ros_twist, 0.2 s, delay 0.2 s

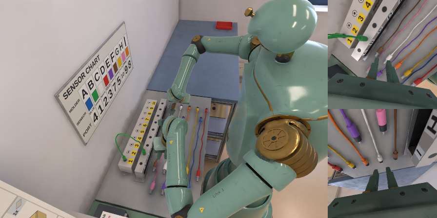R 403 -251 60, 0 -59 -81, 100 0 0, 21. L 412 139 100, 27 2 -96, -88 -40 -26, 21. Base. Camera 269 549 836, 20 -67 -72, -97 -24 -5

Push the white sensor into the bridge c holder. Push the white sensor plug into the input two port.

right_twist: {linear: {x: 0.000, y: 0.000, z: 0.000}, angular: {x: 0.00, y: 0.00, z: 0.00}}
right_gripper: {position: 0.021}
left_twist: {linear: {x: -0.011, y: -0.002, z: -0.028}, angular: {x: 0.43, y: 0.31, z: -0.34}}
left_gripper: {position: 0.021}
cmd_vel: {linear: {x: 0.000, y: 0.000}, angular: {z: 0.00}}
